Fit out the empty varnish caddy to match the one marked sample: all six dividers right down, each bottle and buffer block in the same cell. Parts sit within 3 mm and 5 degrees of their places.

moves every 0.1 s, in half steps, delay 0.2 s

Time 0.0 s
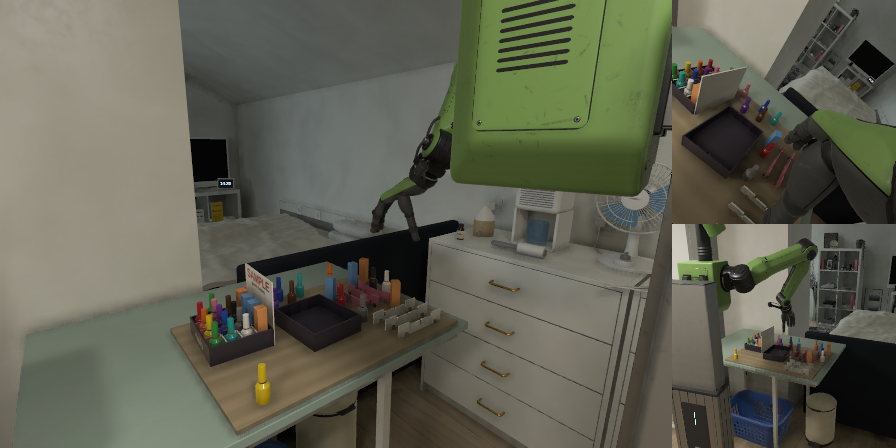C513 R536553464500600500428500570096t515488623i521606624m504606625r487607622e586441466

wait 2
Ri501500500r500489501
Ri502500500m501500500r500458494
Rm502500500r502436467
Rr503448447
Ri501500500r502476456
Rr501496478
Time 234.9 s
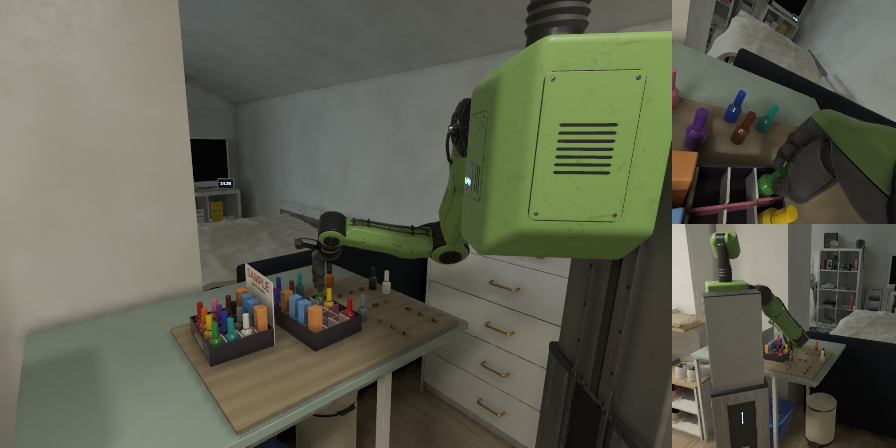C513 R490598492498600505485495599009t515535624i524560626m506559625r490543556e569559467

Rt500495500i500505500m500505500r500498504
Rm500504500r500499505
R498500500t500498500r500499505
Rr500499505
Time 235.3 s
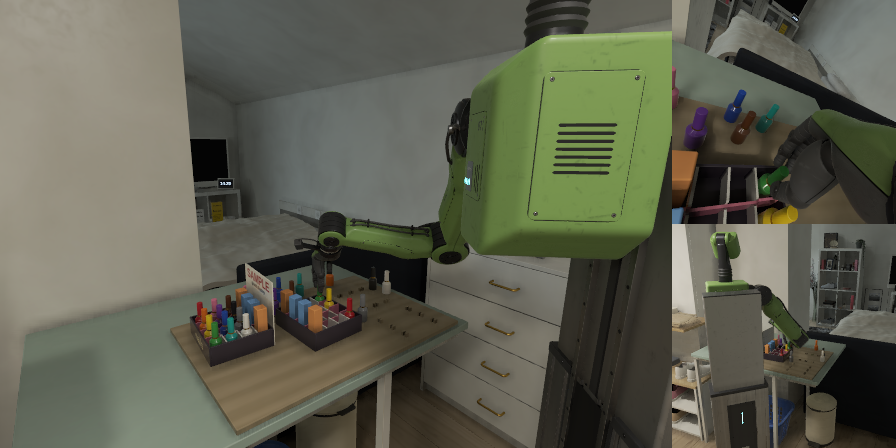C513 R490598492498600505485495599020t515530624i524565626m506564625r490541559e569560467

R500498500r500499505
R500490500500504500500
R500480500500508498500
R500470500500508498500
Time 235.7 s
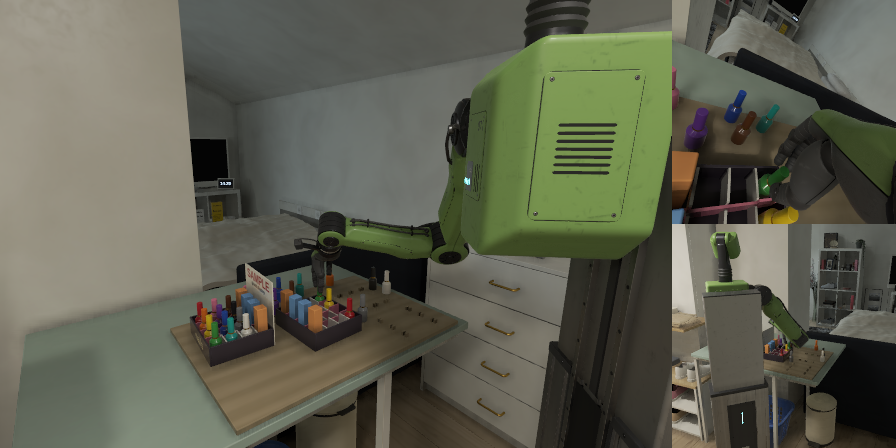C513 R490597492498600505488495599022t515529624i524565626m506565625r490540566e569559467

R500466500502508498500t500495501i500504500m500504501
R500472500502506498500i500505500m500505501
R500480500500504498500t500495500i500504500
R500488500
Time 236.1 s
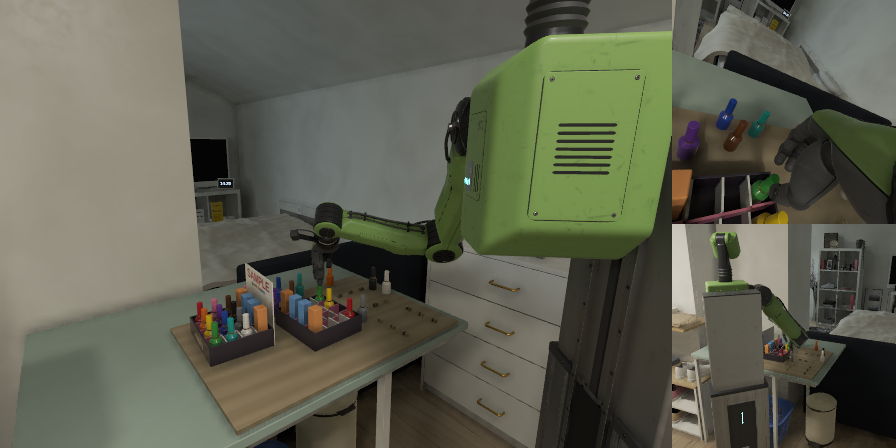C513 R490591492499600506492494600028t515526625i524568626m506568625r490541566e565559468

R500496500500502500500
hold
hold
B500500499
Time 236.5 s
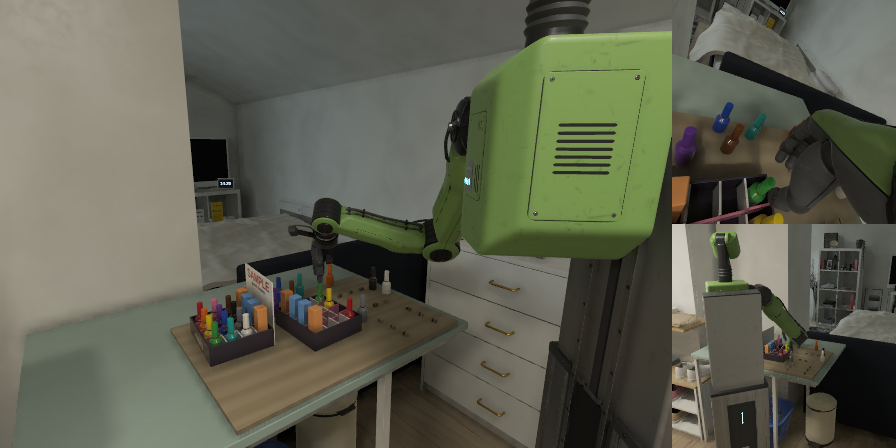C513 R490590492500600506494494600032t515523624i524570626m506570626r490541566e565558468

B500500491
B500500476
R502500500 B500500460
R504500500 B500500446
B500500437
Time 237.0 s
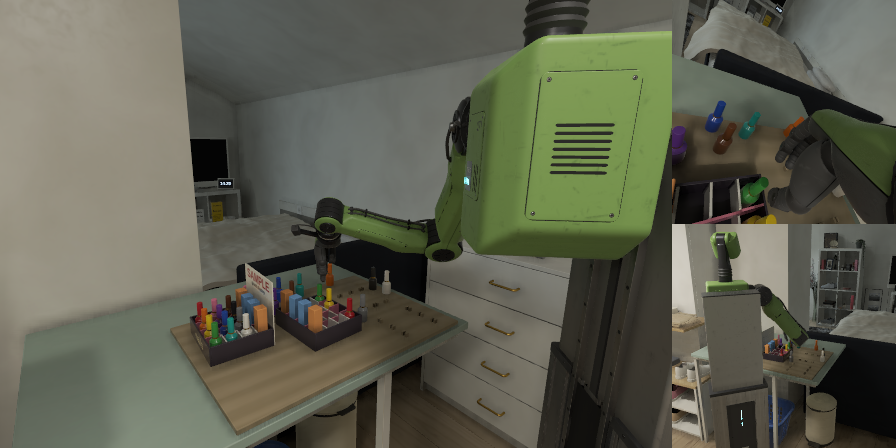C513 R495590496500600506499494600032t515523624i524570626m506570626r490541566e571558469

R502500500500500500500 B500500433
B500500433
B500500437
B500500446
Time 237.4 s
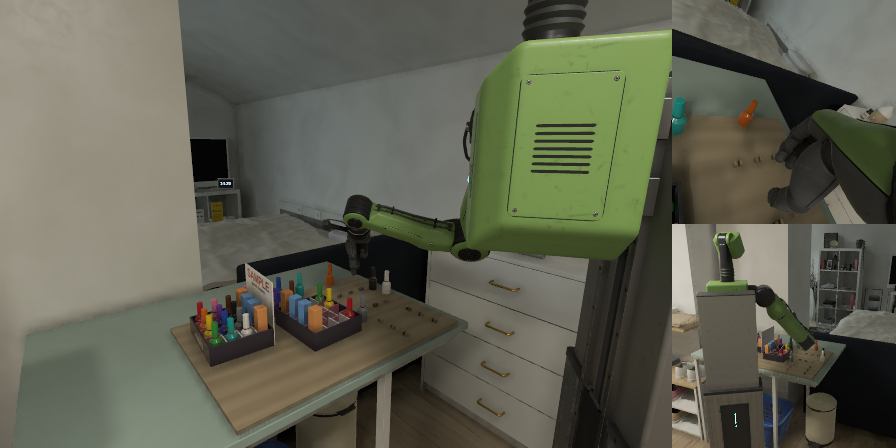C513 R522590509501600506518494598032t515523624i524570626m506570626r490541566e591558468

B500500459
B500500475
R496498500 B500500491
hold
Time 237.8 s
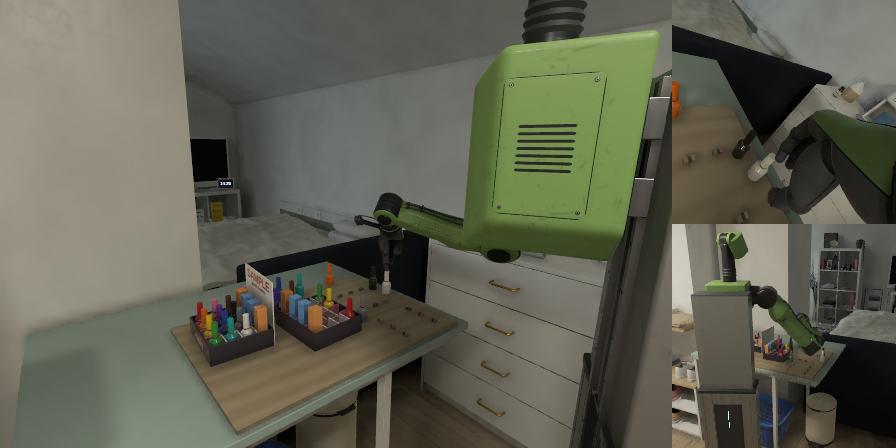C513 R545590516502600505533494594032t515523624i524570626m506570626r490541566e604558465

hold
hold
hold
R499500506502504502500
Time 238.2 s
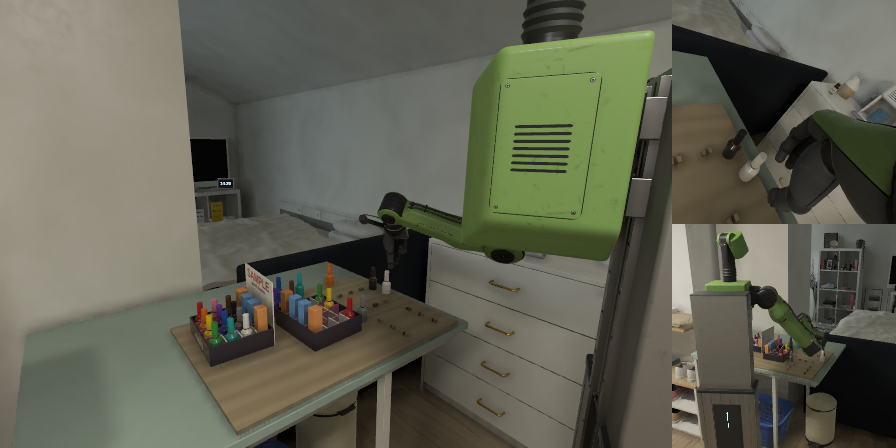C513 R544590516502600505533494594032t515523624i524570626m506570626r490541566e604558465

R497500512503508506500
R496500522505516510500
R495500530507520513500
R495502532507524515500
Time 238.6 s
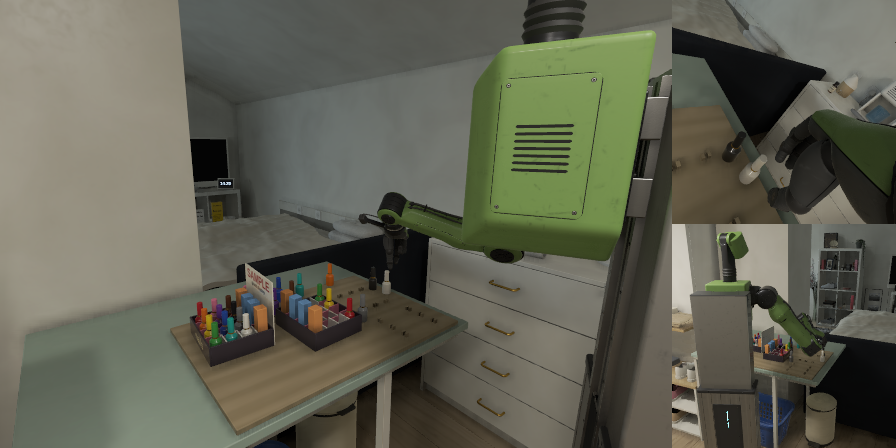C513 R544590518499600507537494593032t515523624i524570626m506570626r490541566e603558466

R497504530507524517500
R500508524505522514500
R500510518503518510500
R501510510501512506500
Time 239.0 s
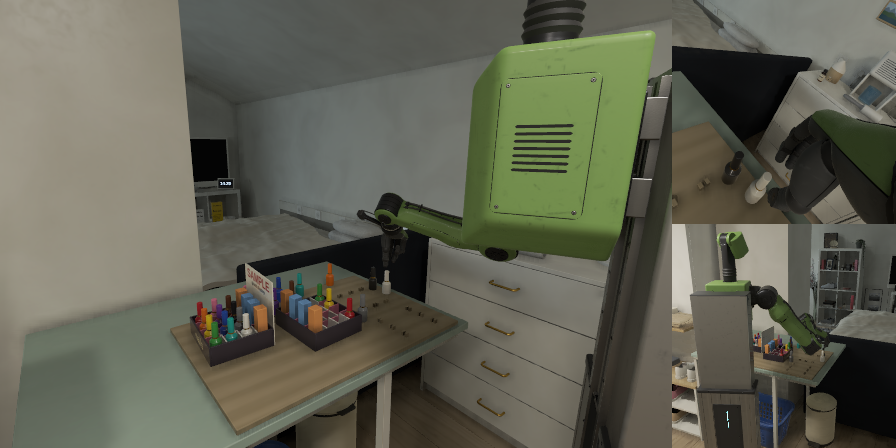C513 R543591525490599512554495584032t515523624i524570626m506570626r490541566e601558467

R503508506502508504500
R502504502
R500500500
hold
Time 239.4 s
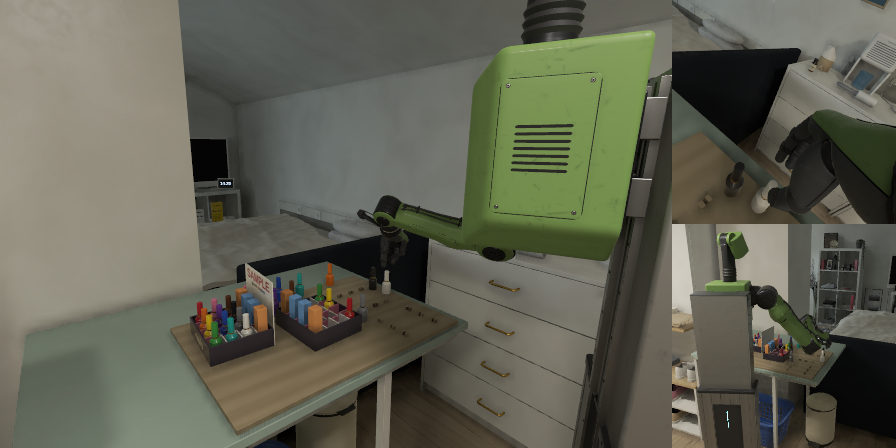C513 R543593528486598514561497579032t515523624i524570626m506570626r490541566e600558467

hold
R498510500500500502500t500501500i500499500m500499500
R498522500498500502500t501506499i500497499m500497499r500500499
R500528500498498502500t500501500i500499500m500499500r500499500
R500526500498498502500t500501500m500499500
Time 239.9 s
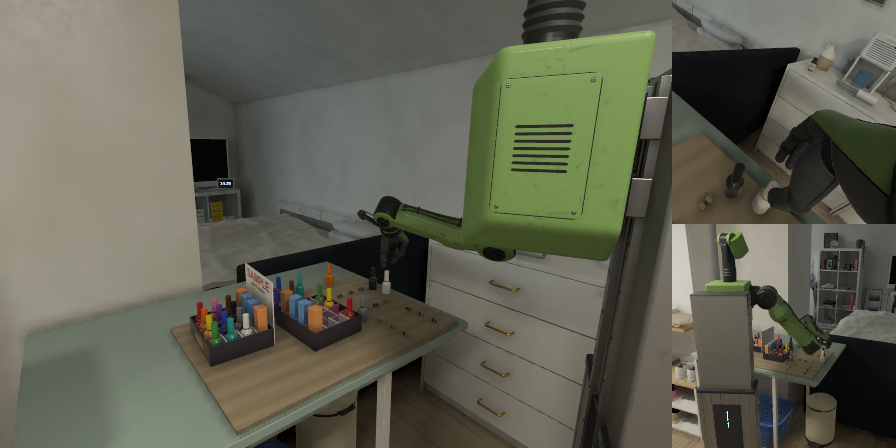C513 R542594528485598514561498579031t515524624i524569626m506570626r490541566e600558467

R500520500r500500501
R500516500t500503500i500496500m500496500
R500512500t500511500i500488500m500488500
R500508500500498500500t500509500i500490500m500491500
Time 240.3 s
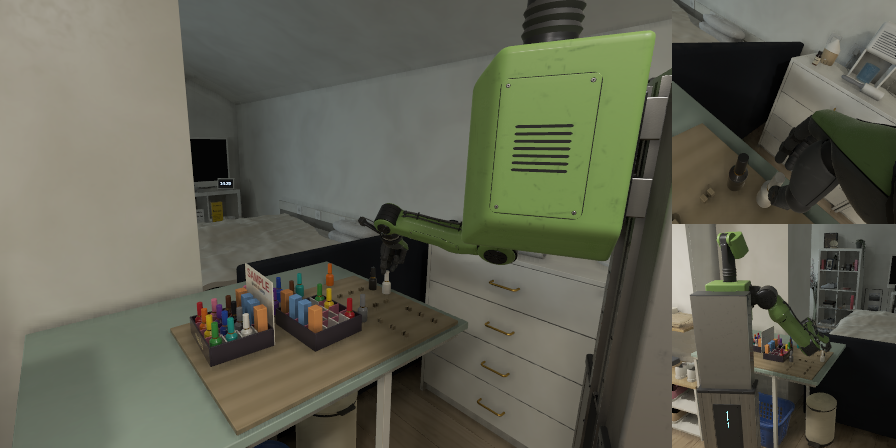C513 R543599528484598512560500580028t515526624i524569626m506568626r490540566e600559465

Rt500504499i499497499m500497499r500500499
R500500498500500500500t500501500i500497499m500497499r500500499
Rt500502499
Rt500506499i500495500m500495499r500500498
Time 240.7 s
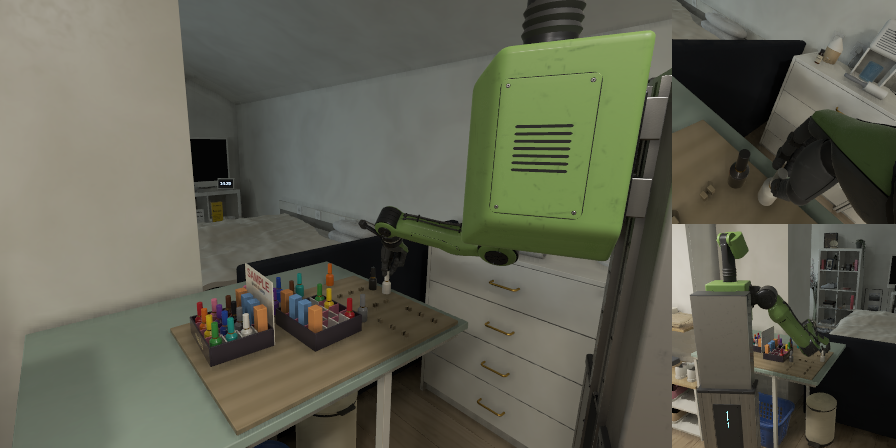C513 R543601528484598512560500580011t515534624i523559625m506560625r490540566e601560465

Rt501509497i499495499m500495498r500500497
Rt501506498i499497499m500496498
Rt501507499i499497499r500500497
Rt500506499r500500497
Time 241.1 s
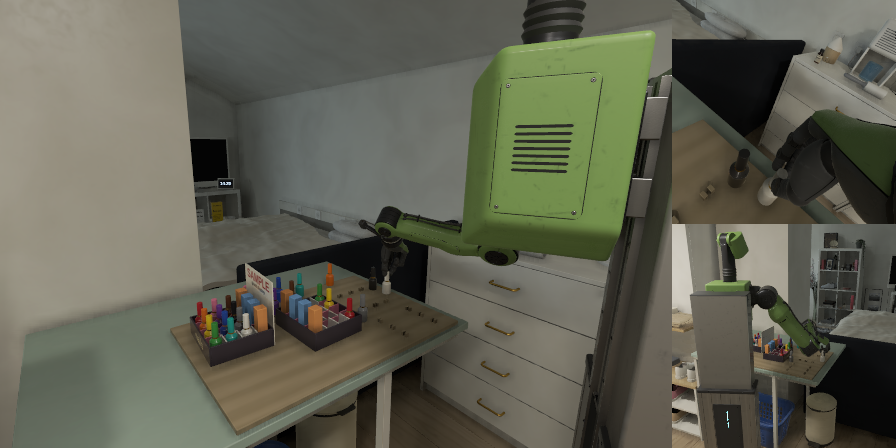C513 R543601528484598512560500580007t515535624i524557625m507557625r490540563e601560465

R498498500
R498492500500496498500r500500497
R498484500501490494500
R492468501501482490500
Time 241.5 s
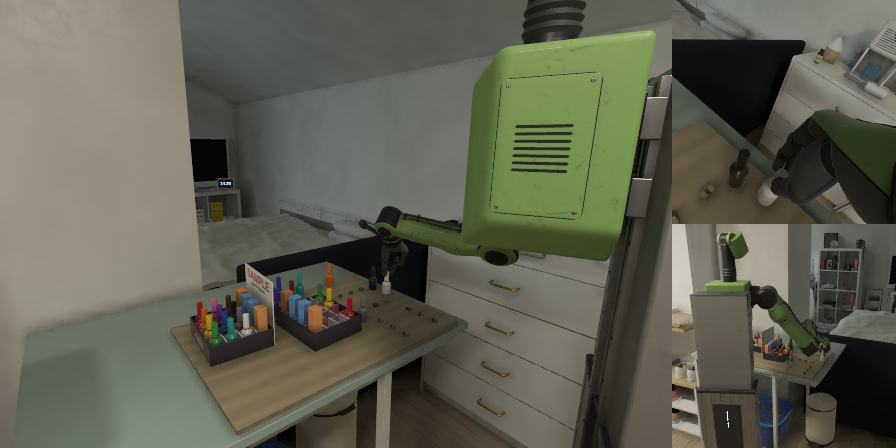C513 R542601528484598512559500580008t515535624i523557625m507557625r490540560e601560465

R480452502503476490500m499496499r500501498
R460436498505472494500
R445428491506468499500
R433432480506466503500r500502499
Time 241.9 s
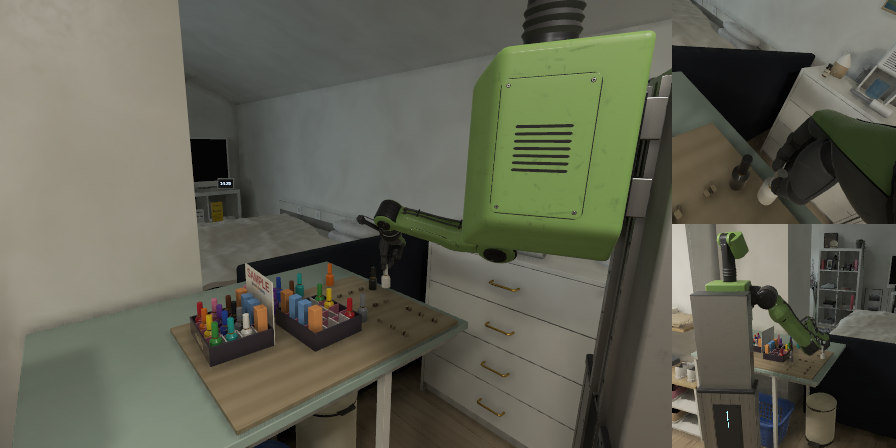C513 R539592528488599511547495588008t515535624i523557625m506557625r490541558e599558468

R426442469504466504500
R423454461501466506500
R422468453499466508500
R420480447497464508500
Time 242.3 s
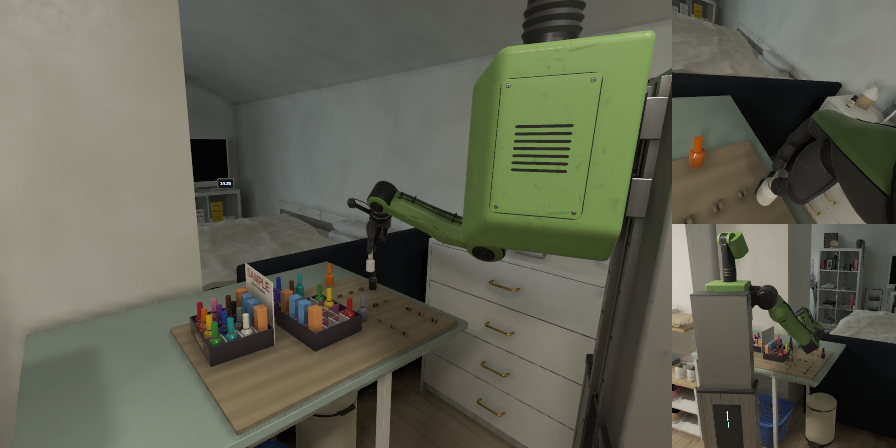C513 R522577522482598511520493598007t515535624i523557625m506557625r490543556e591560467

R421488441497464508500
R419494437495466508500
R420500433495468508500
R420502433495468508500
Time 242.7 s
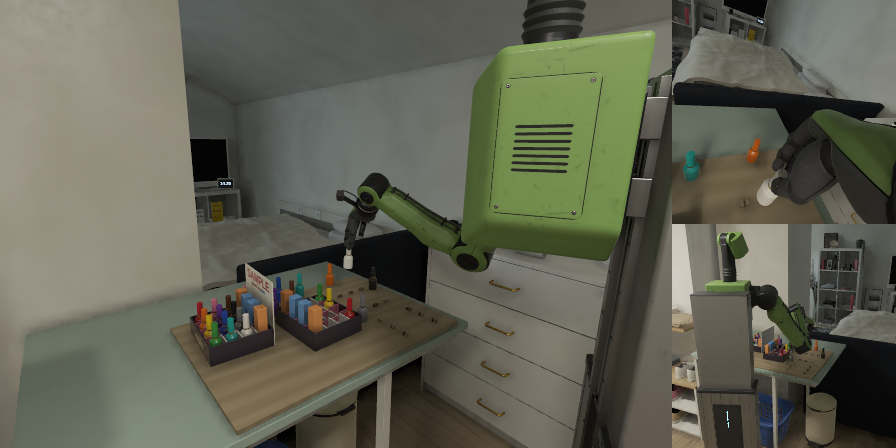C513 R507574511476597504497495600007t515535624i523557625m506557625r490543556e580565460

R422504431495468506500
R422508431495468506500t500508497i500496498
R424516431496468504500t500506498i500497499
R433526436496468500500t500507498
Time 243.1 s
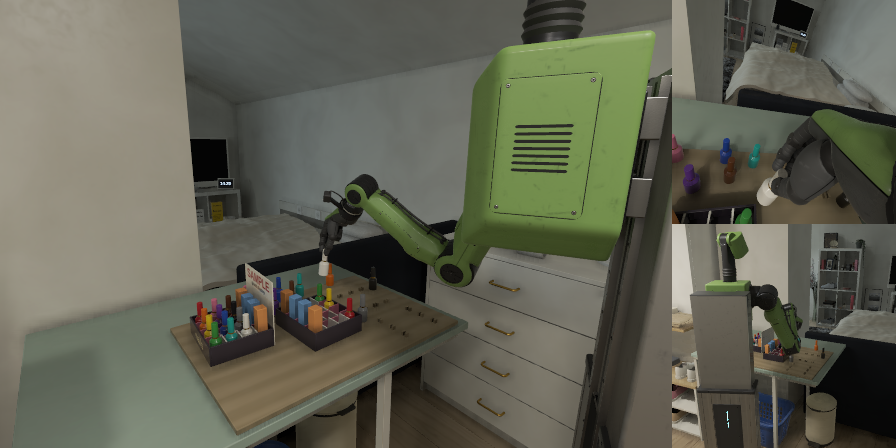C513 R488575494472596493469498595007t515535624i523556625m506557625r490543556e567569449

R445536443498470496500t500508498i499497499m500496498
R465544463501474492500i499496499m500495498
R485544485503480490500t500509497
R496534496505486492500t500510497i499494499m500494498
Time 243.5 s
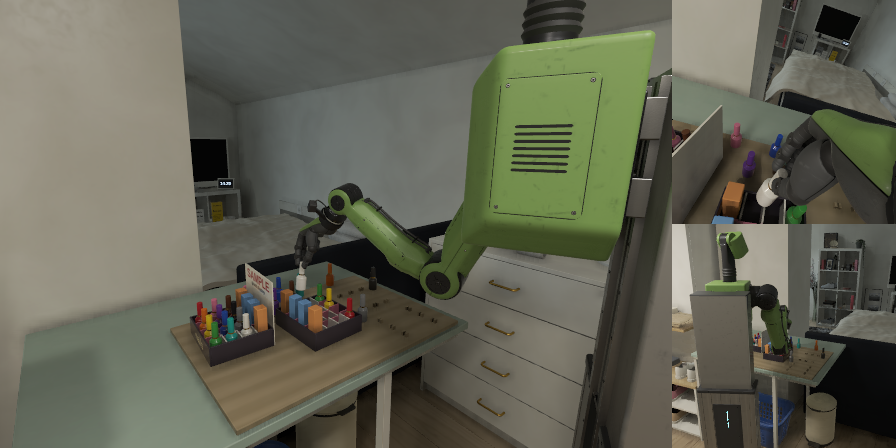C513 R476582482477596486448501586007t515535624i524556625m506557625r490543556e558571439

R500522498503492494500
Rt501510497m500493497
Rt501506498i499497498m500495497
Rm500496498
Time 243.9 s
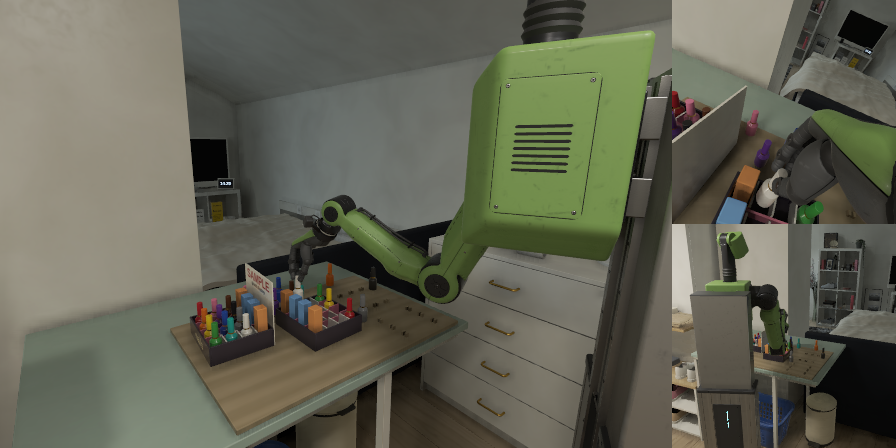C513 R476588482483598486442502582006t514535624i524555626m506557626r490543556e558571438

R500500500t501505499i499498499
Rt501507498r500500501
Rt501508498
R500500502502498500500i499497499
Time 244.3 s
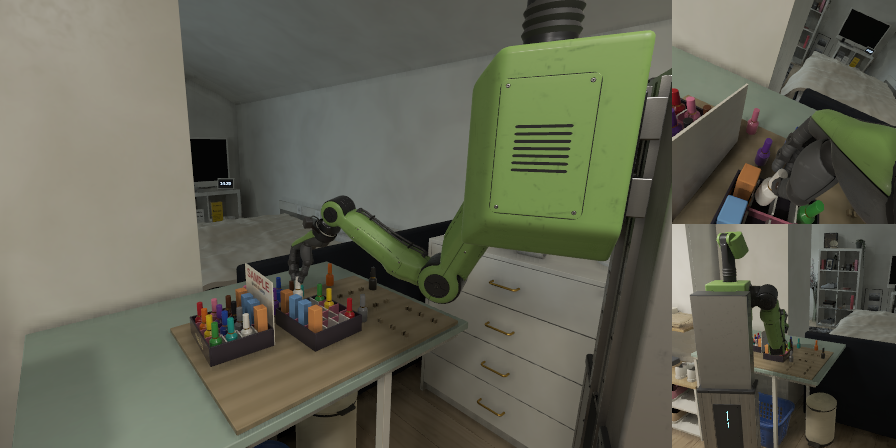C513 R476588482483598486443501582007t515534624i524556625m506557625r490543556e558571438

R500502504
R502508504502498500500
R500516502504496498500
R500520498504494498500
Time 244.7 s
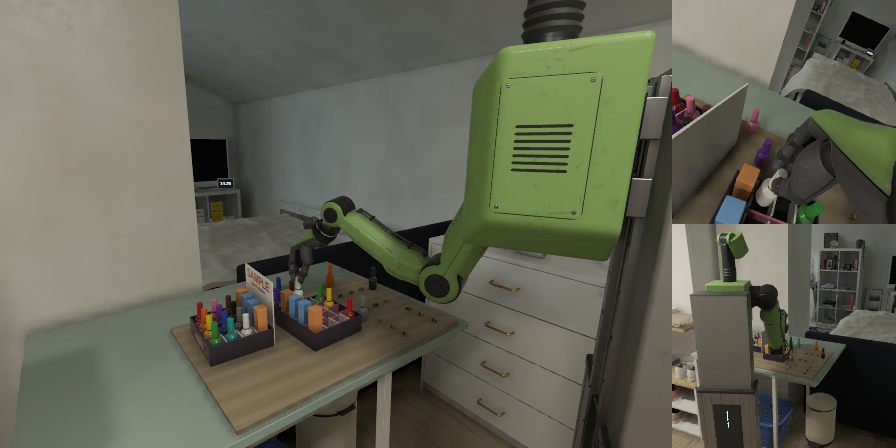C513 R476588482483598487442501581007t515535624i523556625m507557625r490543557e559572438

R498520496504492498500
R498520496504492498500
R498520498504494498500
R498520498502494498500
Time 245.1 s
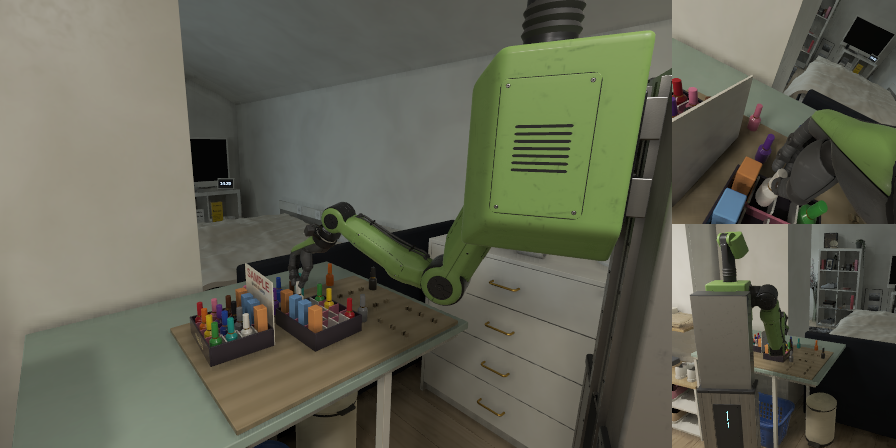C513 R476593482485598489438499578007t515535624i523556625m507557625r490543557e560572436

R498520496502494498500
R498514496502496500500
hold
R500500500
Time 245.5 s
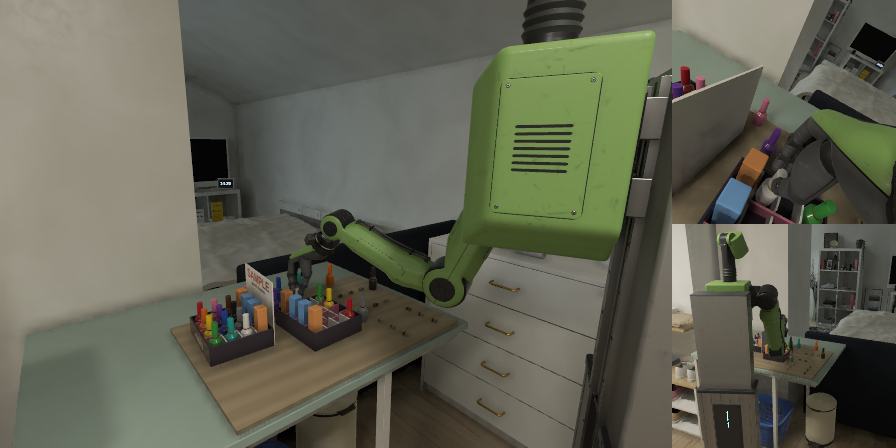C513 R476598482487599491434498575007t515535624i523556625m507557625r490543557e561573435

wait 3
R502502500
R502504502
hold
R500504500i500496499m499495498r500500499
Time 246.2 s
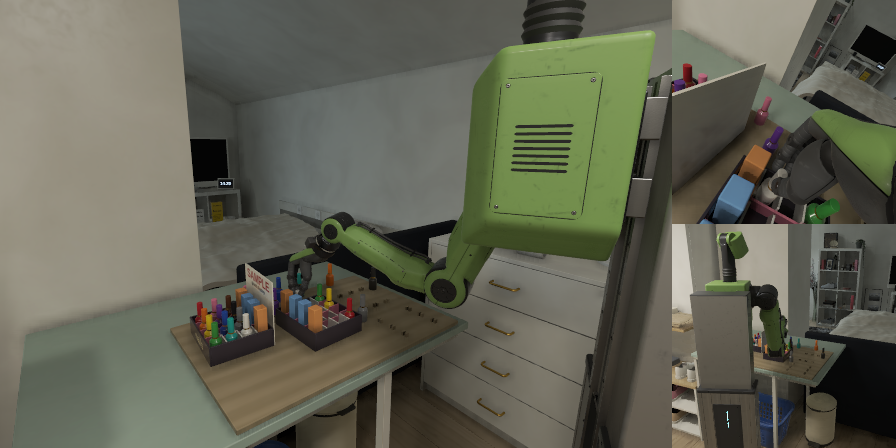C513 R476598482486599491434497575007t515535624i523556625m507557625r490543557e561573435

Rt501509497
Rt501510497i499495498m499494497
R500500500
hold
hold
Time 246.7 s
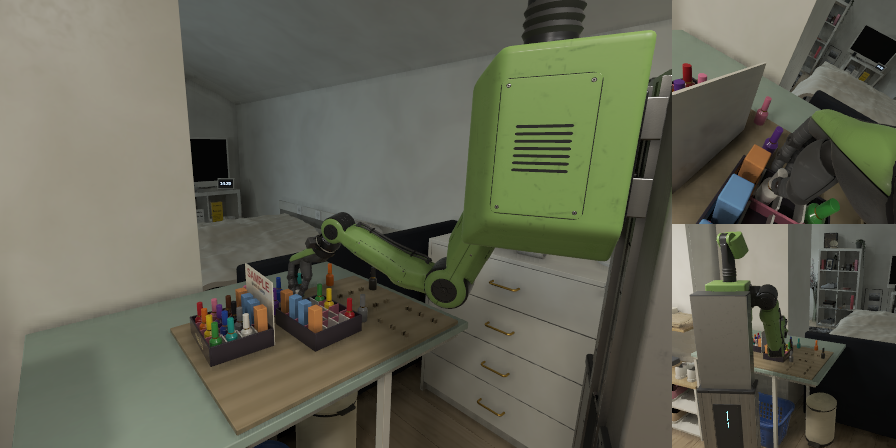C513 R476598482486599491434498575006t515535624i524555625m505556625r490543556e561573435

hold
Rt500509498i499496499m500495498
Rt500504499i500498499m500498499
Rt500499500i500501500m500501500
Rt500498500i500502500m500502500
Rt500497500i500503500m500503500
Rt500496500i500504500m500504500
Rt500495500i500507500m500507500r500499504
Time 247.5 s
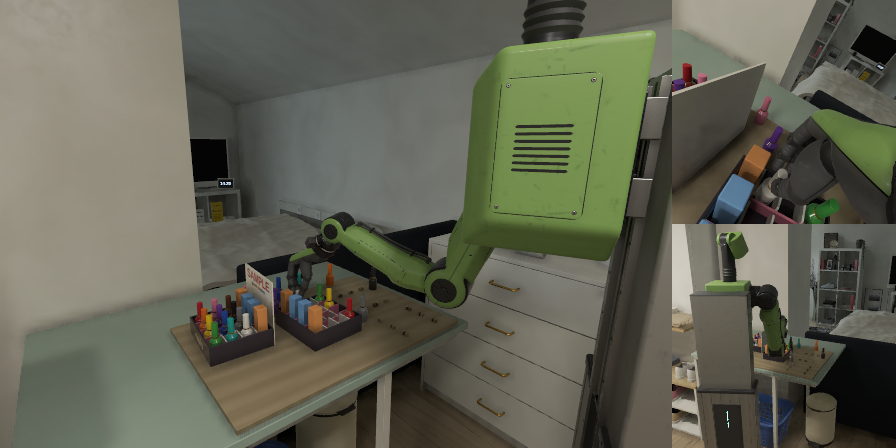C513 R476598482486599491434498575010t515533624i524557625m505558625r490543556e561573435

Rt500497500r500498506
Rm501504500r500497507
Ri500502500r500499505
Rr500499504
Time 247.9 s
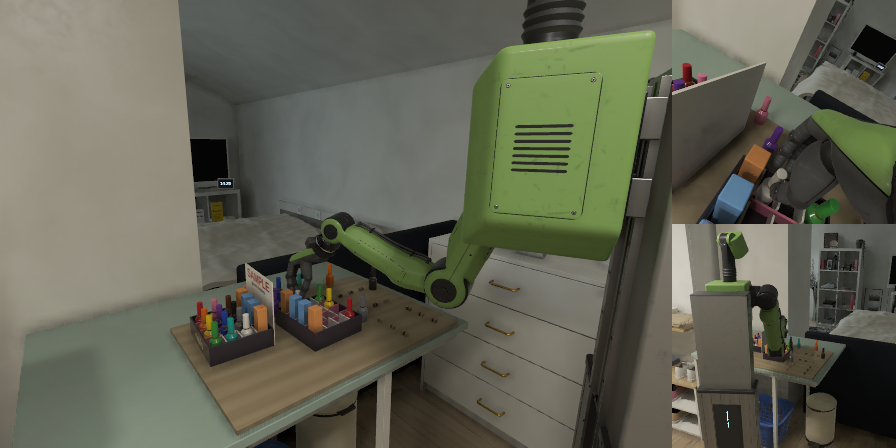C513 R476598482486599491434498575021t515529624i524564625m506565625r490541562e561573435

R500494500500496496500
R498484502503492492500
R485476509505490490500
R471472515505488490500t500497500i500503500m500502500
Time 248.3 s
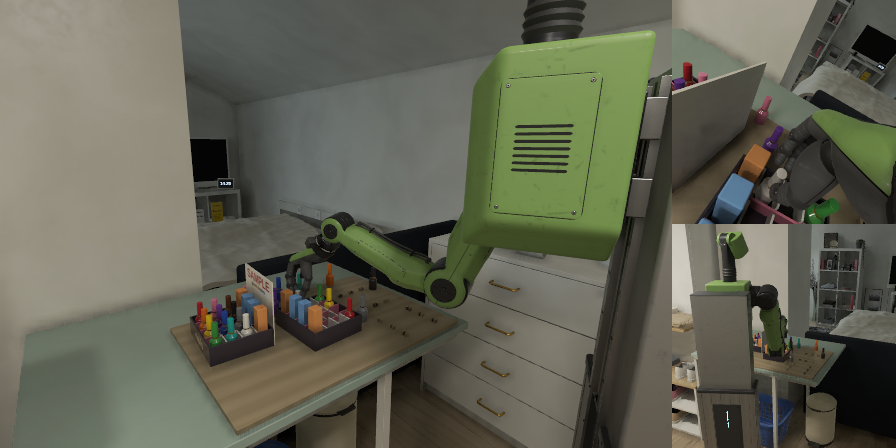C513 R476596482489599492432499573022t515529624i524565625m506566625r490540566e559572436

R448472525507488495500t500495500i500505500m500504500
R427476536506488497500m500504500
R418484539506488499500
R418492539506488499500
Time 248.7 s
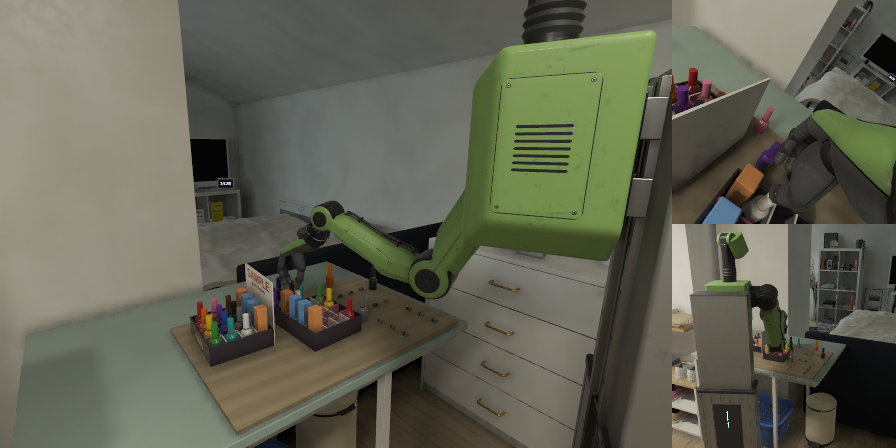C513 R467591487495600495426499567028t515525624i524569625m506568625r490540566e547566441

R423500533504488498500
R429502526504490498500
R438506521504490498500
R444508517504490498500
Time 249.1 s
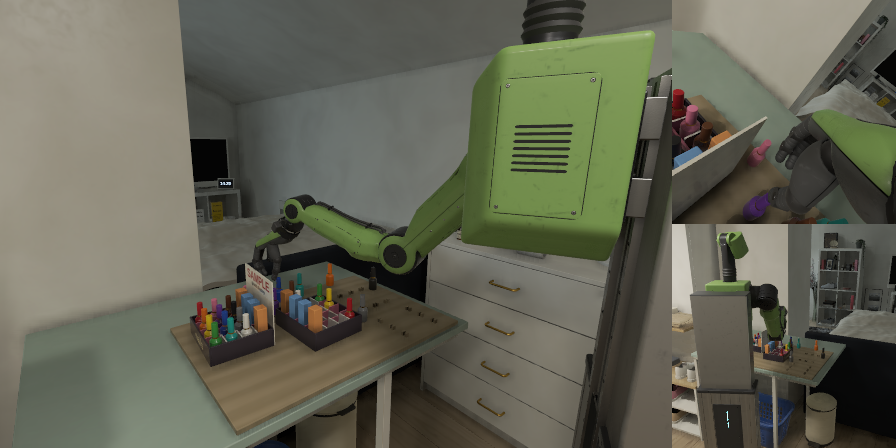C513 R450590494497600497420499560031t515524624i524570625m506570625r490540566e533553447

R455510510502492498500
R469510505502494498500
R482510504502494498500
R490506503
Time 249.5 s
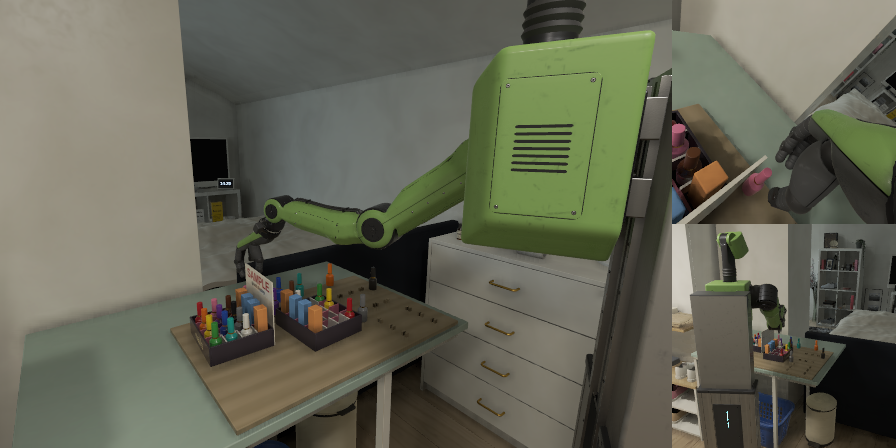C513 R438592498500600499416500554031t515524624i524570625m506570625r490540566e523542451

R496504500
R500502500500500500500
hold
hold
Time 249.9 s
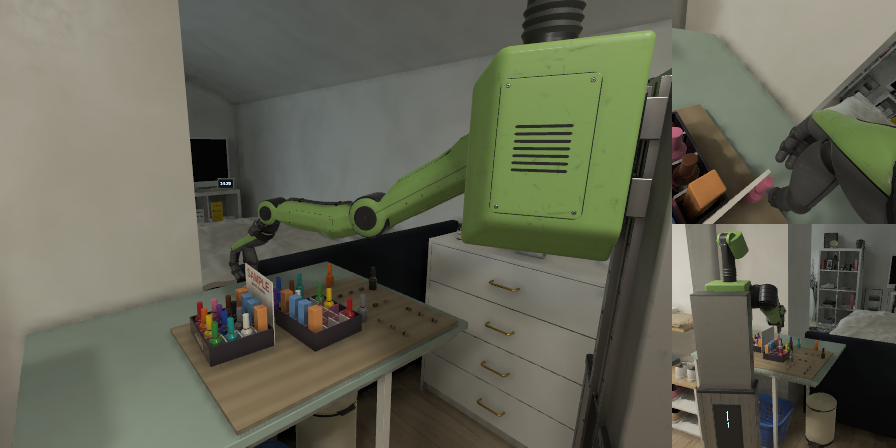C513 R437593498501600500415501553031t515524624i524570625m506570625r490540566e522539451

R498512498t500501500i500498500m500499500
R498524498500498500500t501504500i500499500m500498500
R498526498t500501500i500498500m500499500
R498522500t501504500m500498500
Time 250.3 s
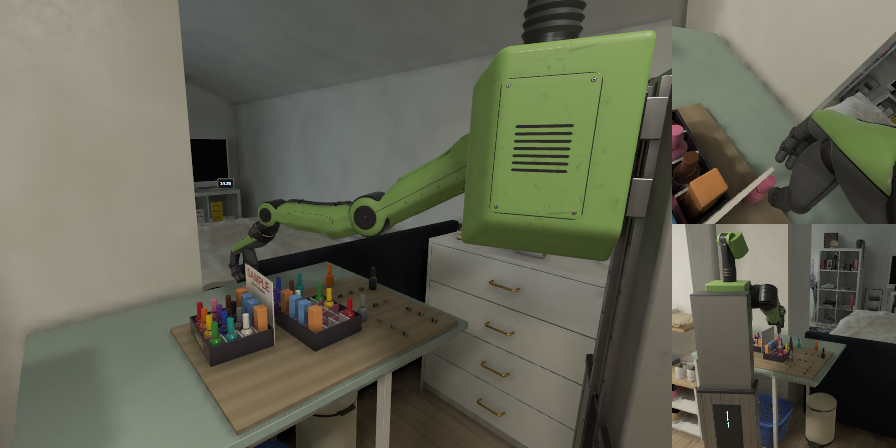C513 R437597498501600500415501552028t515526624i524569625m506569625r490540566e521539452

R498518500t500499500m499500500
R500514500t500503500i500497500m500496500
R500510498t500510500i500489500m500489500
R500508500t500504500i500495500m500497500
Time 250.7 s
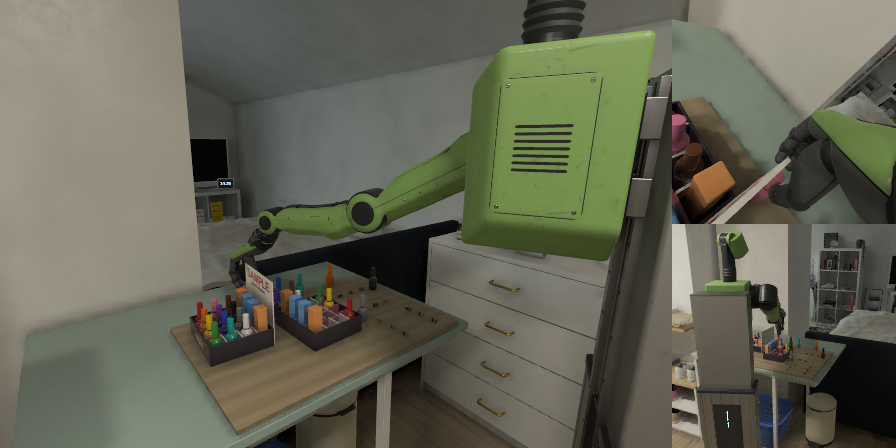C513 R436600498501600500415501552026t515527624i524567625m506567625r490540566e520537452

Rt500506499m500498499r500500499
Rt500502500i500497500m500497500r500500501
Rt500503500i500496500
Rt500503500i500495500r500500501
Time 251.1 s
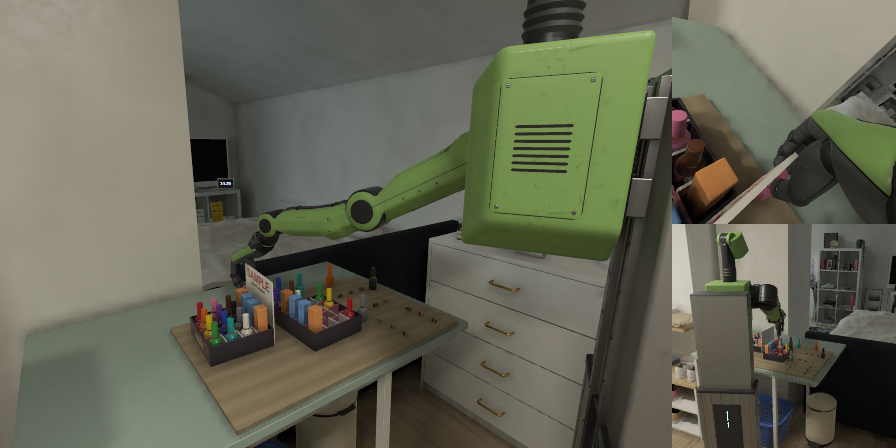C513 R436601498501600500415500552012t515534624i524560625m506560625r490540566e520536452

Rt500502499i500499499m500500499
Rt500506498i499498499m500498498r500501498
Rt501510497i499496499m500496498r500500497
Rt501510497i499496499r500500497
